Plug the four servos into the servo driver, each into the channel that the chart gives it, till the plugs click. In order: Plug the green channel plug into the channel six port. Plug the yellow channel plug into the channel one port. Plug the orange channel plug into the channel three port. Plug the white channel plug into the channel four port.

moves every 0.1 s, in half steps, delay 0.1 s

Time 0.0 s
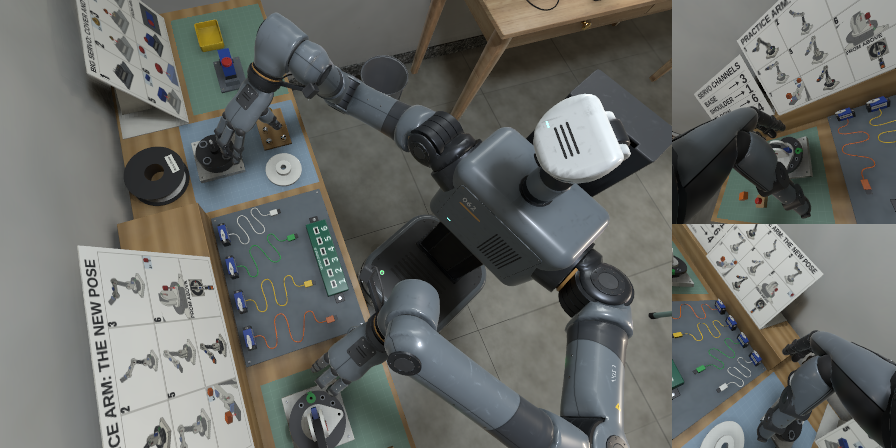C570 R465680362500600500425500434096t517487622i529606624m506607625r482607621e516706414 L512688254500600500575500566096t517513622i529394623m506393625r482393621e602657217

hold
R500496500 L500496500
R500490500e500490500 L500490500e500490500
R500480500e500480500 L500480500e500478500
R502468499e502470499 L502470499e500468500
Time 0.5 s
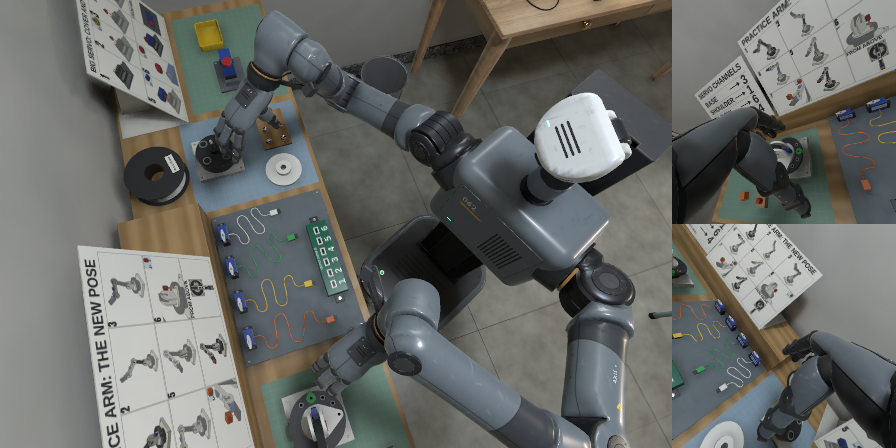C570 R465678362500600500425500434096t517487622i529606624m506607625r482607621e516705414 L512687254500600500575500566096t517513622i529394623m506393625r482393621e602656217

R502460499e500460500 L502460499e500460500
R500452500e498454501 L500452500e500456500
R501448502e496450500 L500448500e499454503
R501452502e497454499 L501452502e500456500
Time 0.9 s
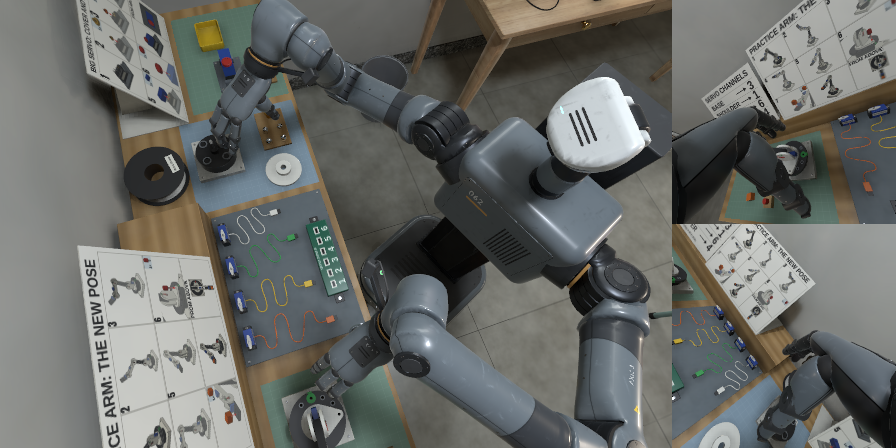C570 R465669362500600500425500434096t517487622i529606624m506607625r482607621e515697414 L512677254500600500575500566096t517513622i529394623m506393625r482393621e602648218

R500456500e500456500 L500454500e500458500
R500456500e500456500 L500456500e500458500
R500458500e500458500 L500458500e500458500
R500460500e500460500 L500460500e500458500
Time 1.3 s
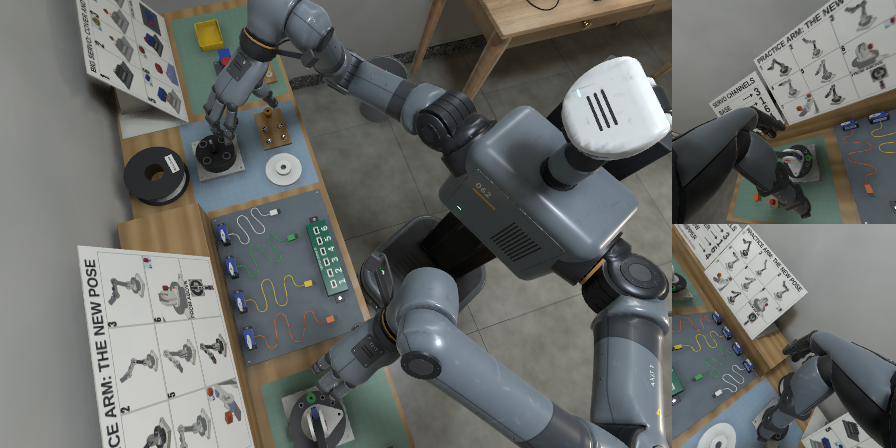C570 R465659362500600500425500434096t517487622i529606624m506607625r482607621e515687414 L512667254500600500575500566096t517513622i529394623m506393625r482393621e602638218

R502460499e500460500 L500460500e500460500
R502460499e500460500 L502460499e500460500
R500462500e500462500 L502462499e500460500
R500460500e500460500 L500460500e500460500
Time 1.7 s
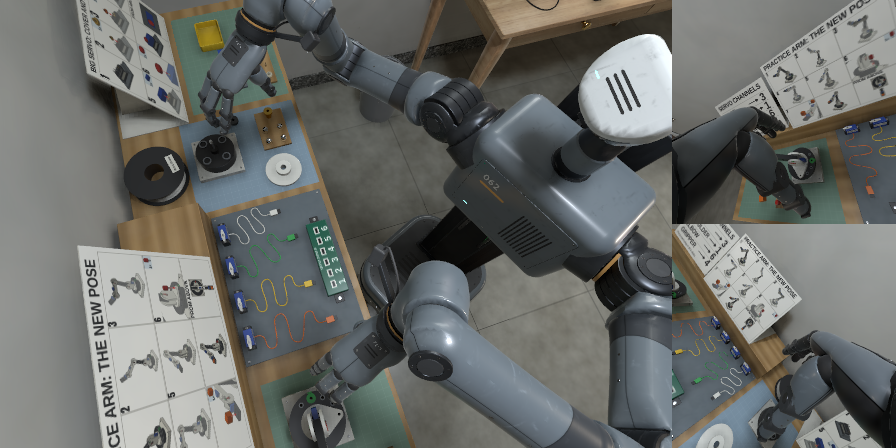C570 R465650362500600500425500434096t517487622i529606624m506607625r482607621e515678414 L512659254500600500575500566096t517513622i529394623m506393625r482393621e602630218

R500460500e500460500 L500460500e500460500
R500458500e500460500 L500460500e500460500
R500460500e500460500 L500460500e500460500
R500460500e500460500 L500458500e500460500
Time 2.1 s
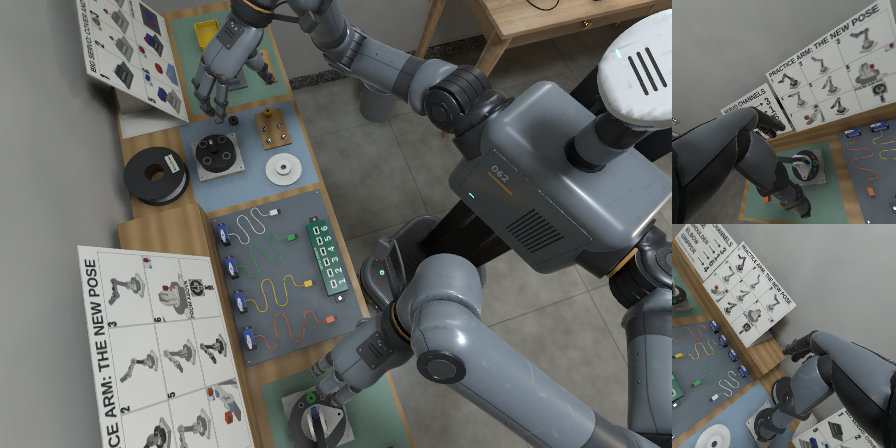C570 R465642362500600500425500434096t517487622i529606624m506607625r482607621e515670414 L512651254500600500575500566096t517513622i529394623m506393625r482393621e602621218

R500460500e500462500 L501460502e500460500
R502462499e502462499 L501462502e500462500
R502460499e503460501 L500462500e500460500
R500460500e500460500 L502460499e502458499
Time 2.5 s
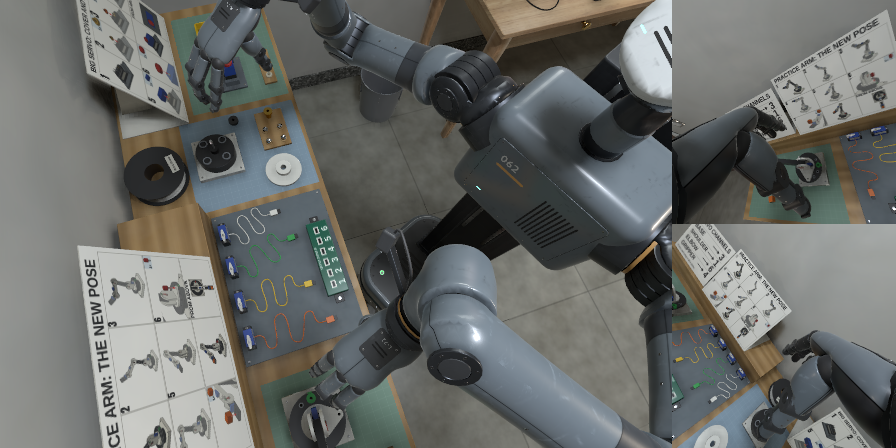C570 R465633361500600500425500434096t517487622i529606624m506607625r482607621e515661414 L512641254500600500575500566096t517513622i529394623m506393625r482393621e602612218

R500458500e500460500 L502458499e502458499
R500464500e503464501 L500464500e499462498
R500474500e507470501 L500474500e499466498
R500486500 L500484500
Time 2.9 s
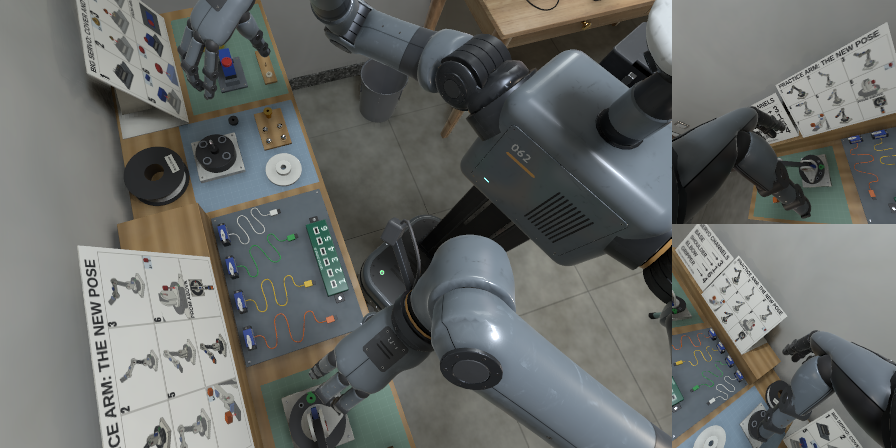C570 R465625362500600500425500434096t517487622i529606624m506607625r482607621e515652414 L512633254500600500575500566096t517513622i529394623m506393625r482393621e602603218

hold
hold
R500496500
hold
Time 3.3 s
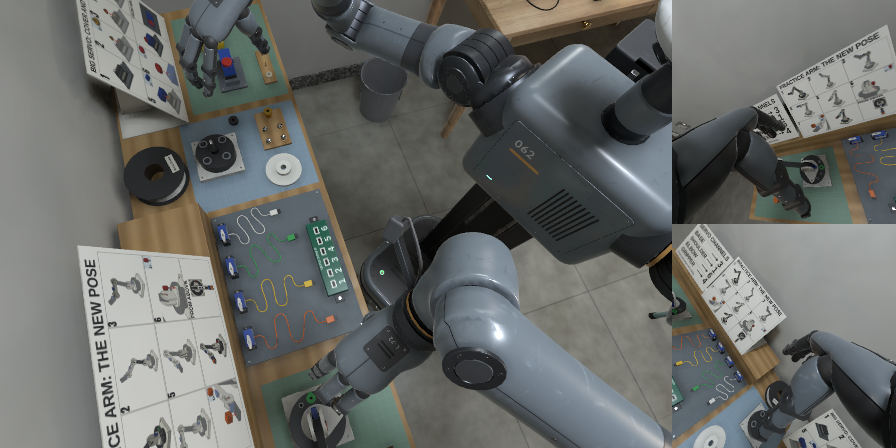C570 R465624362500600500425500434096t517487622i529606624m506607625r482607621e516650414 L512632254500600500575500566096t517513622i529394623m506393625r482393621e602601217

hold
hold
Rm500491501r500497501
Rm500466493r502477499
Rm500445472r505443481
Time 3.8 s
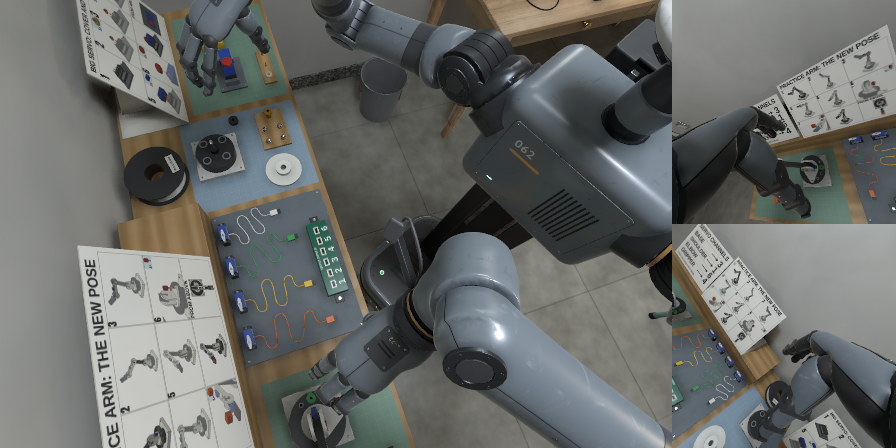C570 R465623362500600500425500434096t517487622i529606624m506602625r482605622e516650414 L512632254500600500575500566096t517513622i529394623m506393625r482393621e602601217

Ri500499500m500449457r505440456
Rm500472462r503460450
Rm500491479
Rm500497492r500498487
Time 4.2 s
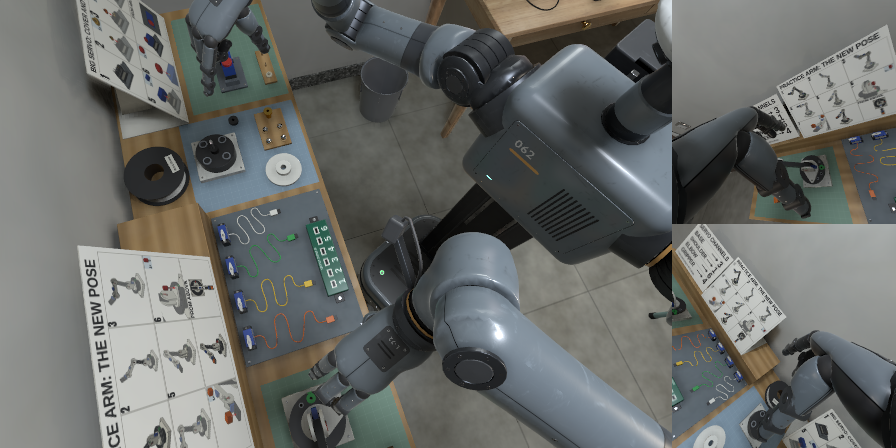C570 R465623362500600500425500434071t517487622i529605624m506545582r487540576e516650414 L512632254500600500575500566096t517513622i529394623m506393625r482393621e602601217

Rm500499494r500500494
Rt500504501i499491501m500500496
R501502497500498500500t500509502i499486502e505496507
R503506497499496498500t500511501i499484497e509494511
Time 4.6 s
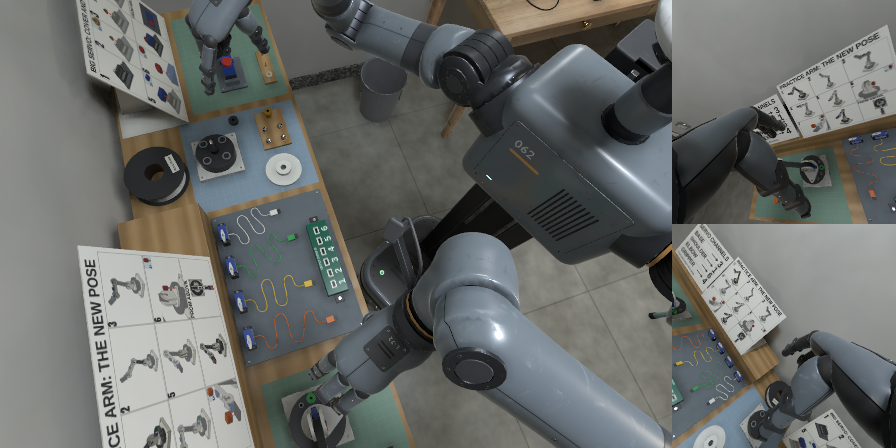C570 R465623362500600500425500434066t517489623i528600624m506544575r487540567e516650414 L512632254500600500575500566096t517513622i529394623m506393625r482393621e602601217

R504512494498492496500t500512500i499487492e512496512
R502516490499488494500t500511495i499488486e509496511
R503520488499484492500t500513488i499489487e513492516
R504522485499482492500t500512485i499490492e514490518
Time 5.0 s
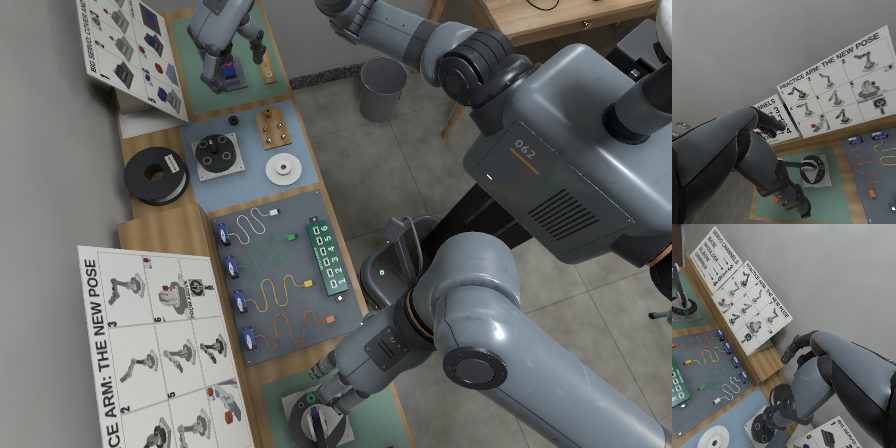C570 R466626360504600499430502429041t517505621i527580614m506544575r487540567e518649417 L512632254500600500575500566096t517513622i529394623m506393625r482393621e602601217

R505524482497484493500t500511488i499490497e517488519
R507528480497484493500t500510494i499495499e517486519
R508528479499482492500t500507499i500499500e514484518
R509532476499482492500t500506499i499493498m500500498r500500499e513486516
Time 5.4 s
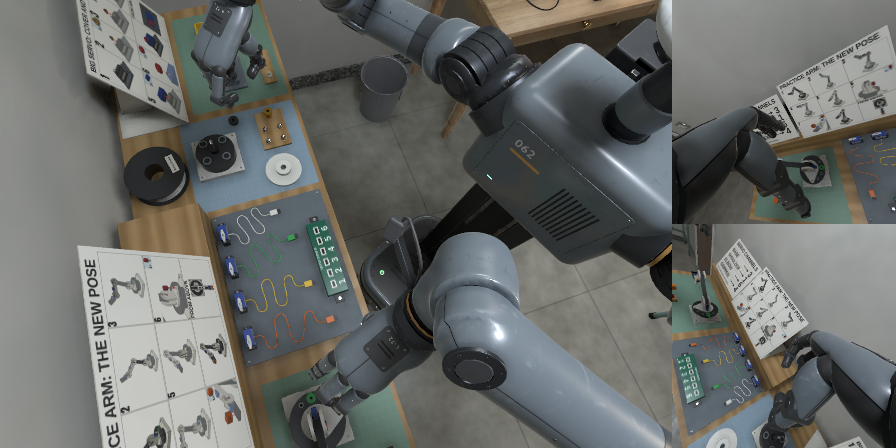C570 R467632356510600499440505420022t517519608i526570609m506544575r487540567e521646421 L512632254500600500575500566096t517513622i529394623m506393625r482393621e602601217

R509540475497484493500t500501500i500498500m500500499r500501500
R509548475497484493500t500502500m500500501
R510560474497482493500t500500499i500499500m500500501
R512568473497482493500t501508498i499492497m500500498r500500498
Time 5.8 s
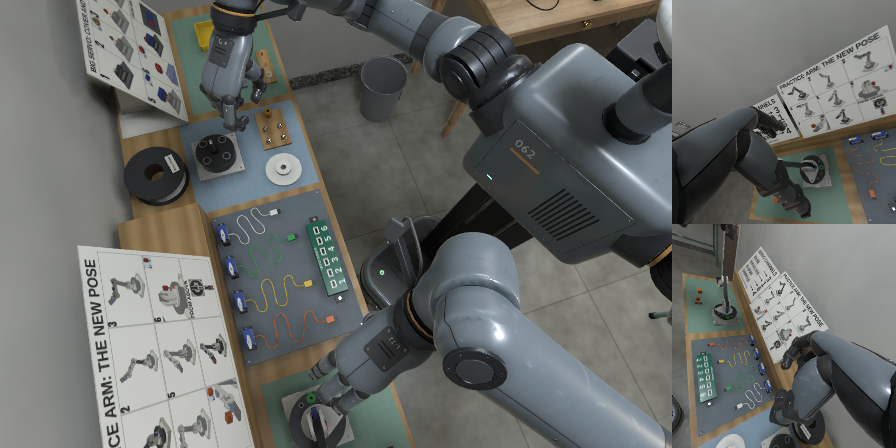C570 R469641350516599499451507413017t517522608i526568608m506544575r487541567e523646423 L512632254500600500575500566096t517513622i529394623m506393625r482393621e602601217

R511578471499484492500t500501500i500501501m500499500r500499500
R510584472499484492500m500500501
R511592471497482493500
R512596473497482493500i500502500
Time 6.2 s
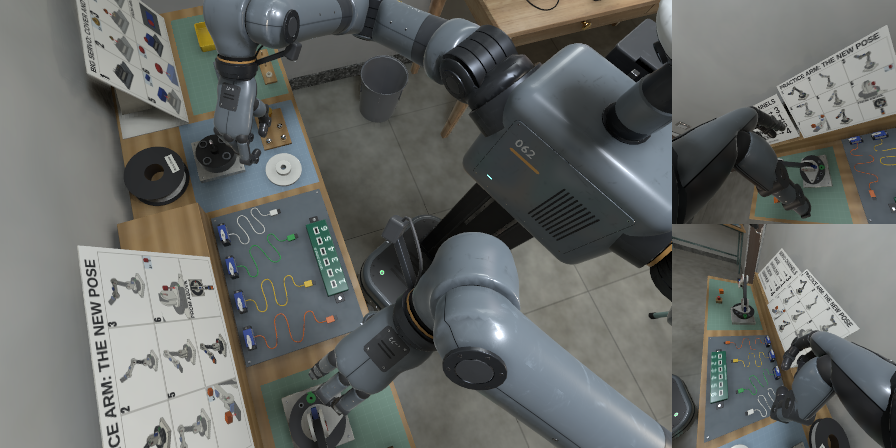C570 R472659344522598500463508407014t517525607i526567609m506543575r487540566e525651422 L512632254500600500575500566096t517513622i529394623m506393625r482393621e602601217

R512598473499484494500e510536489
R511600471499484494500
R511600471497484493500
R511598471497484493500
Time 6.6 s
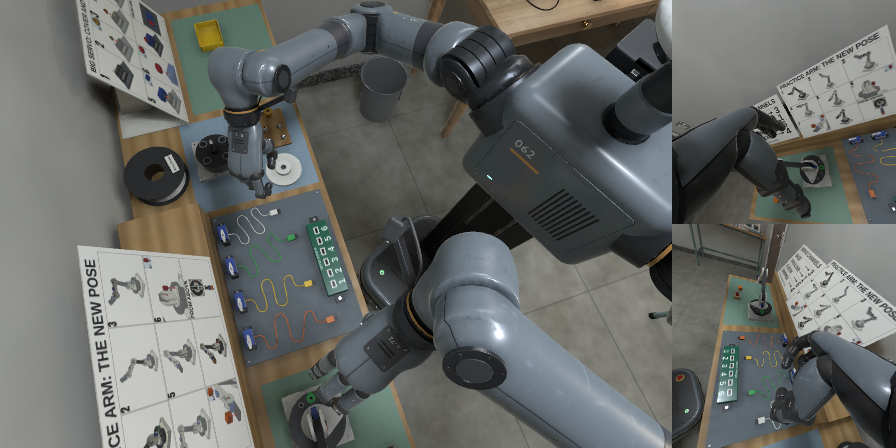C570 R474681338527596503476509403016t517524608i526568609m506544575r487540567e527658419 L512632254500600500575500566096t517513622i529394623m506393625r482393621e602601217

R512596473497482493500
R510592474498482494500
R507584475498484494500
R507582475499484492500
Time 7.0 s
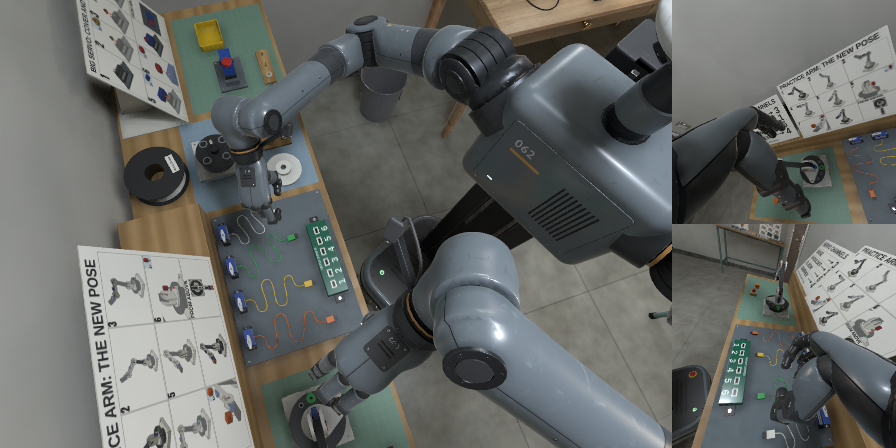C570 R477702332532594505490509401016t517524608i526568609m506544575r487540567e526664415 L512632254500600500575500566096t517513622i529394623m506393625r482393621e602601217

R508576477499484492500
R507572482498484494500
R508574483498482494500
R506576484498484494500
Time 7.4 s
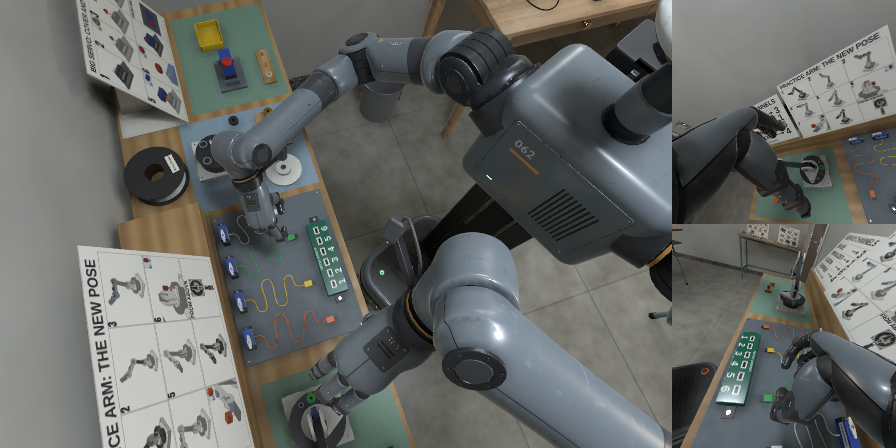C570 R479718328537592508503508400016t517524608i526568609m506544575r487540567e523669408 L512632254500600500575500566096t517513622i529394623m506393625r482393621e602601217

R503572488498486494500
R503566492498488494500
R502560495500490496500
R502552499
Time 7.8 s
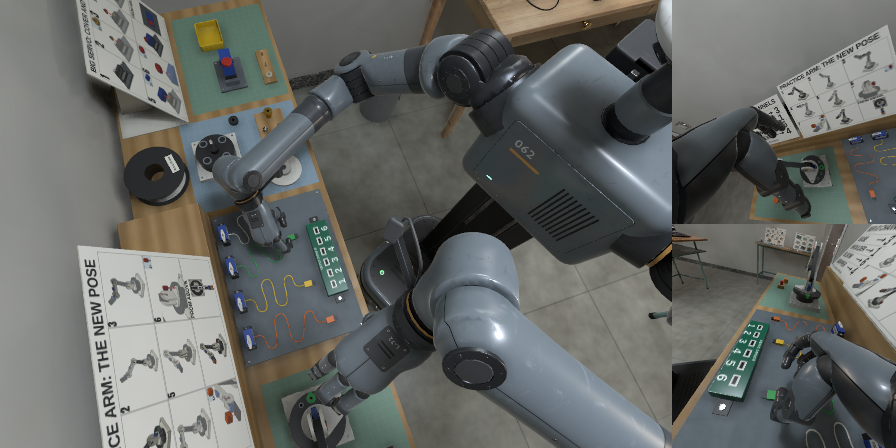C570 R480734325541591511514506401016t517524608i526568609m506544575r487540567e521674400 L512632254500600500575500566096t517513622i529394623m506393625r482393621e602601217

R502538499500498500500
R502528499
R500520500
R500514500
